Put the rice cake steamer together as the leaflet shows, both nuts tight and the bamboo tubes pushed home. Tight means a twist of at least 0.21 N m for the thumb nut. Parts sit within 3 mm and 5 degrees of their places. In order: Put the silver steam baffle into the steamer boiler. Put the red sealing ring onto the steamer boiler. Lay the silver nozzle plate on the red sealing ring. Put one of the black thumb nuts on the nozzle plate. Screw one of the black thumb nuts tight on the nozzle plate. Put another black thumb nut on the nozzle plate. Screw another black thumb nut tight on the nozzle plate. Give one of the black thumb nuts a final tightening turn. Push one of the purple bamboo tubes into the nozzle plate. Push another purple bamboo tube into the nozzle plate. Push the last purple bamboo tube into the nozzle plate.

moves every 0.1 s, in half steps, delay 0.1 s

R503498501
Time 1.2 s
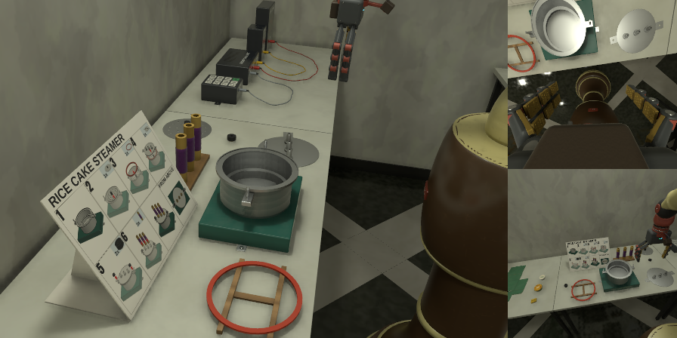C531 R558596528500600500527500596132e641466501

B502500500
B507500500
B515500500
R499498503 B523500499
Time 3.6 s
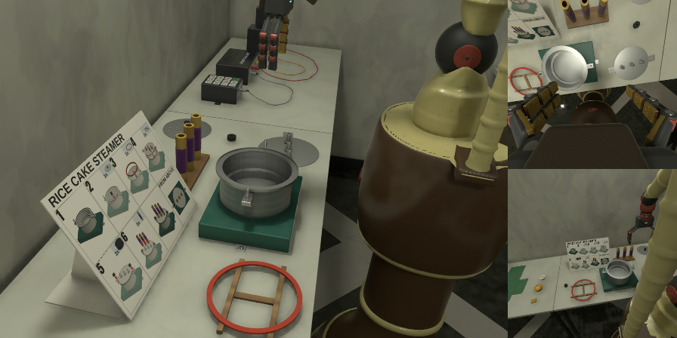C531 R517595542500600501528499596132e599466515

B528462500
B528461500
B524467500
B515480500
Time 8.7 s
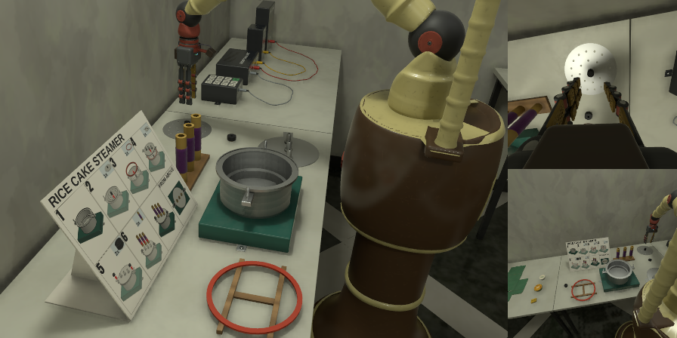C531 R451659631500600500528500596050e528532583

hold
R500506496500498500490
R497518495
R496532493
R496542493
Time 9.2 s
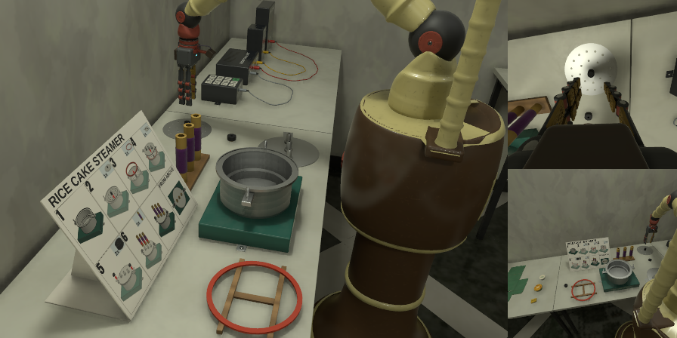C531 R451661631500600500527500596050e527534583

R498550492
R500556491
R499556494
R496552497
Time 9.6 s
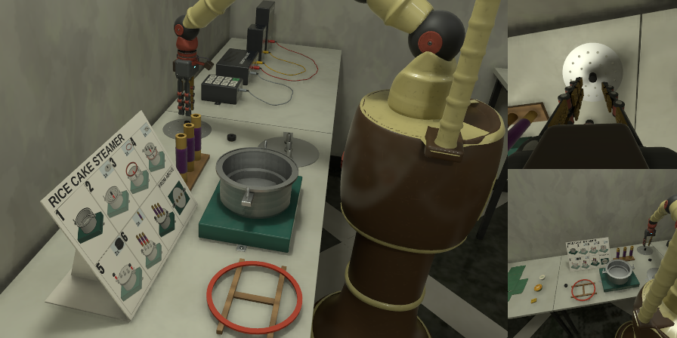C531 R450672630500600500527500596040e525541584

R498544501
R501536502
R503524501
R503514501
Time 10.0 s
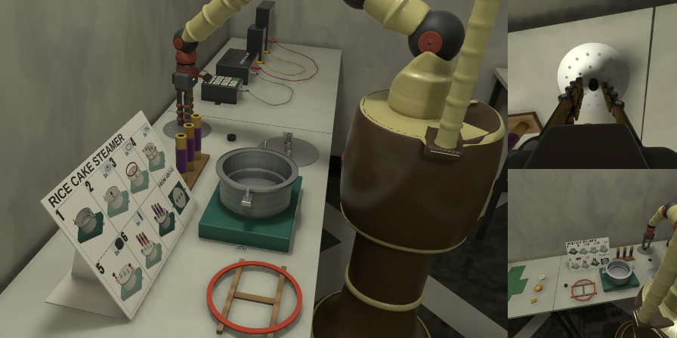C531 R449682630500600500527500596040e523549585

R502504499
hold
hold
R502496499500500500460
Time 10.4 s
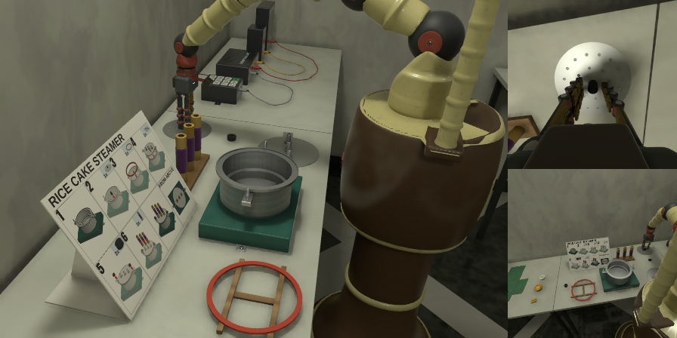C531 R449684630500600500527500596040e523551585

hold
hold
hold
R503496496
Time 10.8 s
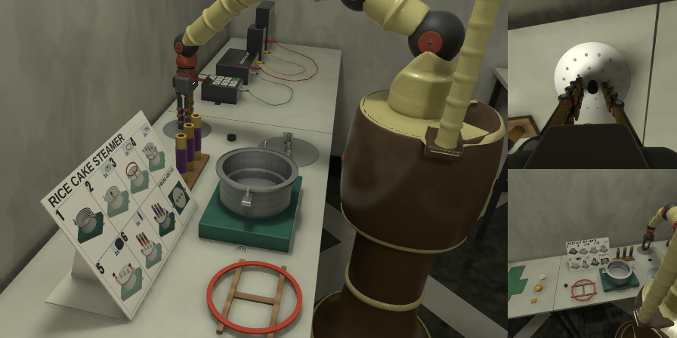C531 R449684630500600500527500596033e523551585

hold
hold
hold
hold
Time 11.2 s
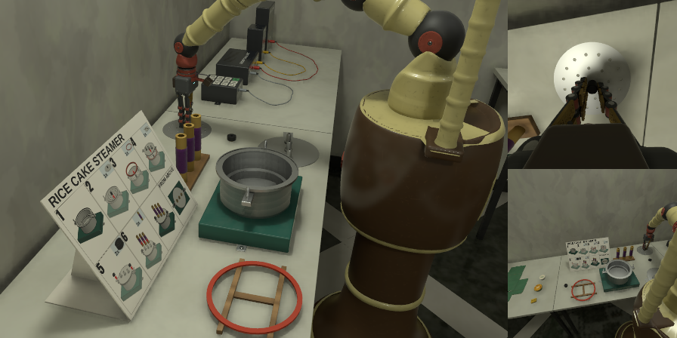C531 R449684630500600500527500596021e523551585

hold
hold
hold
R504480498
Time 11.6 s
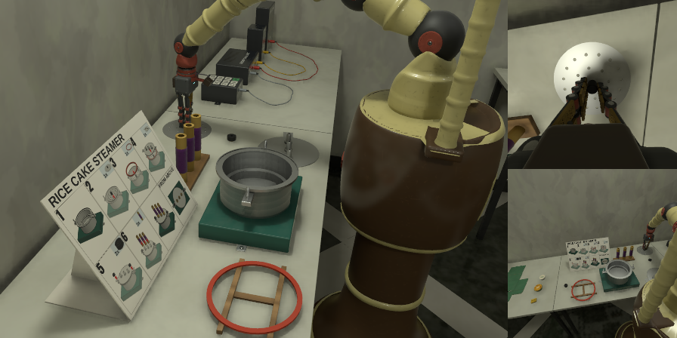C531 R449684630500600500527500596020e523551585

R504464495
R503440494
R508428489
R508408489
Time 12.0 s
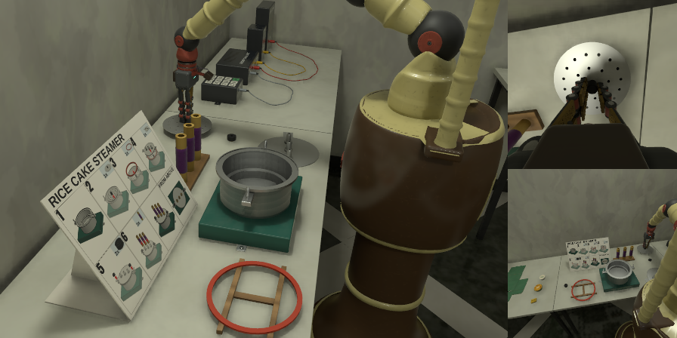C531 R450677630500600500527500596020e524546585

R511398487
R515398478
R523404467
R531410456
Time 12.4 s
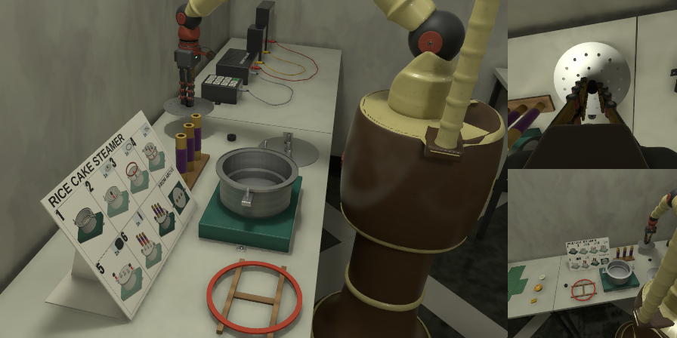C531 R453656625499600500527500596020e529526580

R534410450
R540414444
R542416443
R544426439
